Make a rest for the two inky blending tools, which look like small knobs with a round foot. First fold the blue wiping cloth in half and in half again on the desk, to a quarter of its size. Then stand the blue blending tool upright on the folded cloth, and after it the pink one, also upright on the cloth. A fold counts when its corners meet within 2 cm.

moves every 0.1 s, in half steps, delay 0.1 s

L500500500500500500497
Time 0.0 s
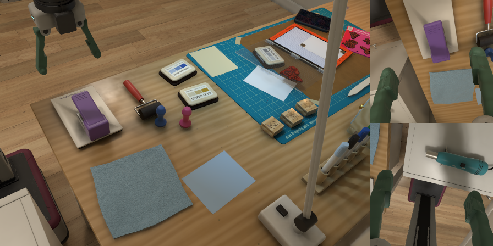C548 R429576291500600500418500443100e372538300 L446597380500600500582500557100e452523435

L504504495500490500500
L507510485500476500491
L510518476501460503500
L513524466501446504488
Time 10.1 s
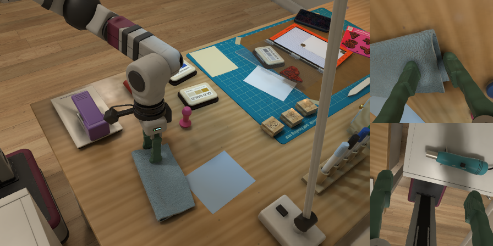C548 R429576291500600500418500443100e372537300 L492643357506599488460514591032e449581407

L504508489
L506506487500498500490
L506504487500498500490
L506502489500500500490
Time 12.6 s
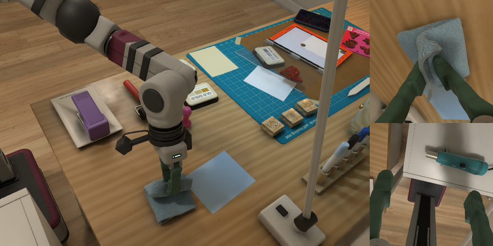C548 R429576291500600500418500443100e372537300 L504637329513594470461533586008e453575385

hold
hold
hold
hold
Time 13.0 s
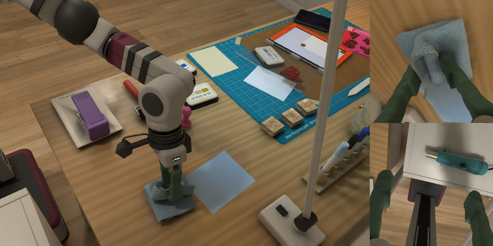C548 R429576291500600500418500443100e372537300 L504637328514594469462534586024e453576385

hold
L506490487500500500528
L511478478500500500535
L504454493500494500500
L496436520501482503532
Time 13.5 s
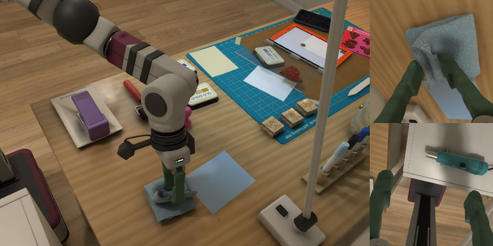C548 R429576291500600500418500443100e372537300 L505632326515594469460534585025e454573384

L490448551504462508500
L485468573506444515523
L483480579505436516500
L483484579503434516503
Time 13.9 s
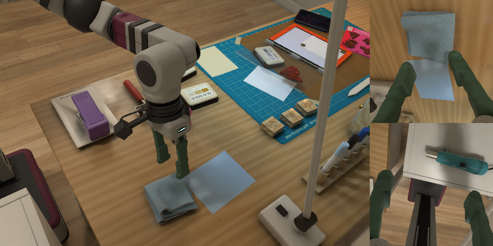C548 R429576291500600500418500443100e372537300 L503623340517596478429527565054e455574397

L483488579501434517500
L483490579498434518497
L483492579496434518500
L483496579495434515500
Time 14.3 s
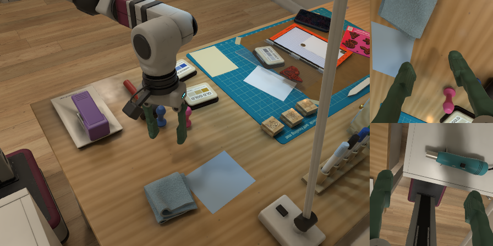C548 R429576291500600500418500443100e372537300 L499621359514598485402516515048e455570412

L483498577493434515500
L483500577491434514500
L484504575490436511500
L483506570488438511500
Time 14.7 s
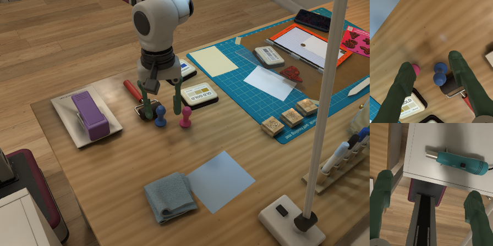C548 R429576291500600500418500443100e372537300 L496621374512598485405507470048e452564428

L487506559491448510500
L490506543494460506500
L495504522495478503500
hold
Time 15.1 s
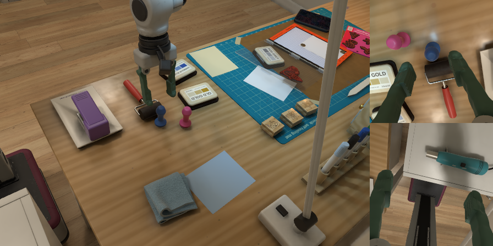C548 R429576291500600500418500443100e372537300 L494622384512598483418500442048e449557437

L500500500
hold
L500502500
L503520497
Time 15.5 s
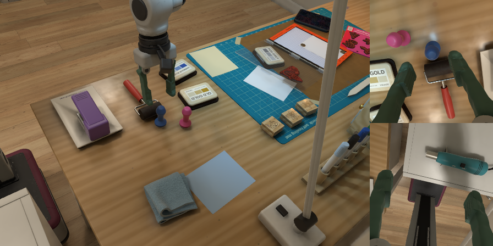C548 R429576291500600500418500443100e372537300 L494622384512598483418500442048e449558437

L507536492
L508540490
L505538491
L504534495
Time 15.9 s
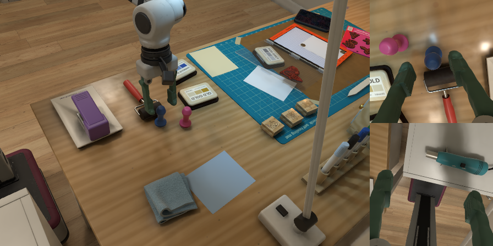C548 R429576291500600500418500443100e372537300 L496632382511598483418499443048e448566433

L503528497
L501516496
hold
hold
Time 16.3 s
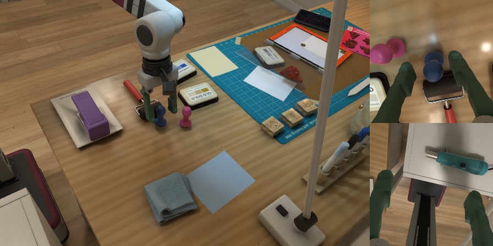C548 R429576291500600500418500443100e372537300 L496635381512598483418500443048e448569431

L500500500500500500460
L500500500500500500460
L498500499500500500460
hold
L499498502
L500498500500500500460
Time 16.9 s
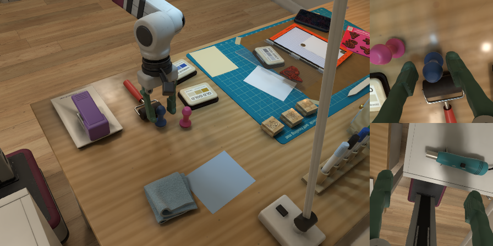C548 R429576291500600500418500443100e372537300 L496635381512598483418500443033e448569432

L500500500
hold
hold
hold
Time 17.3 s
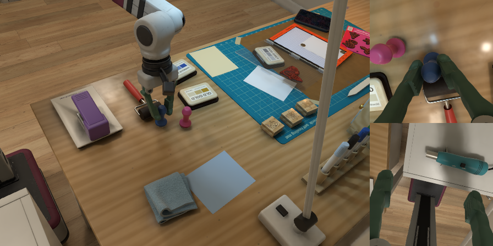C548 R429576291500600500418500443100e372537300 L496635381512598483418500443017e448569431

hold
hold
L500480500
L501460496
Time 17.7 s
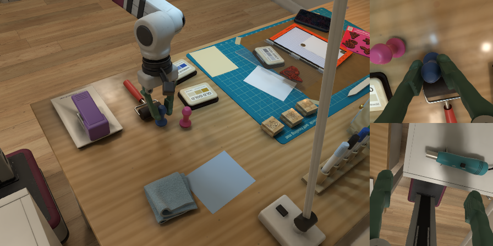C548 R429576291500600500418500443100e372537300 L496633381512598483418500442017e448568432

L505448478500498500500
L509442454500496500500
L517454430502494501500
L523472411502492501500
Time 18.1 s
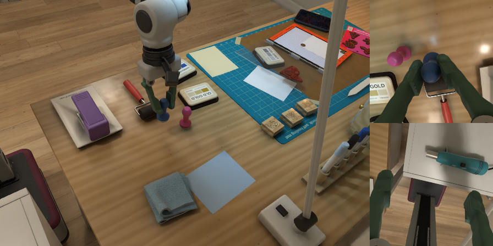C548 R429576291500600500418500443100e372537300 L498622372512598483420500440017e453565426

L525484403500492500500
L524488401501492498500
L524492401501490498500
L526496401499490497500
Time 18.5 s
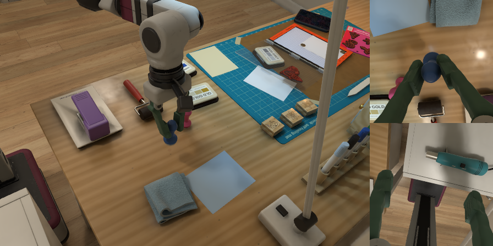C548 R429576291500600500418500443100e372538300 L504619350513598485424500435017e457570403

L526500401499490497500
L525506405499492497500
L519510422499494497500
L514510444499494497500
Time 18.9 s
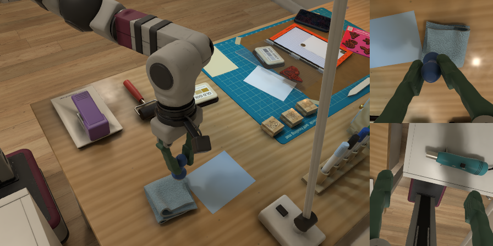C548 R429576291500600500418500443100e372537300 L508621329513598485428499430017e457565379

L507504471
L502500492
L501500503501500498500
hold
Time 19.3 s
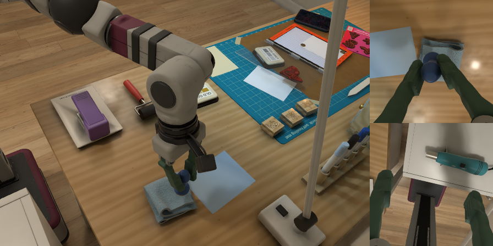C548 R429576291500600500418500443100e372537300 L509621326515598485429500429017e457562374

hold
L498520499
L496538499
L496538499
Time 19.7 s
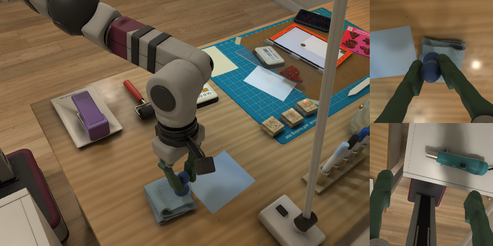C548 R429576291500600500418500443100e372537300 L509625326515598486429500429017e456563373

L498532499
L500528500
L500520500500500500531
L500512500
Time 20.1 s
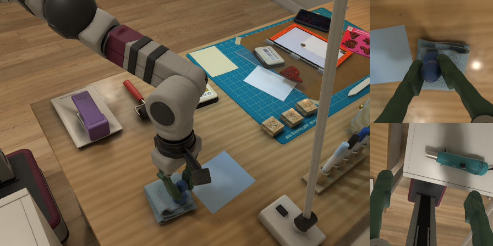C548 R429576291500600500418500443100e372537300 L508632326514598485429500429017e456562370

hold
hold
hold
hold
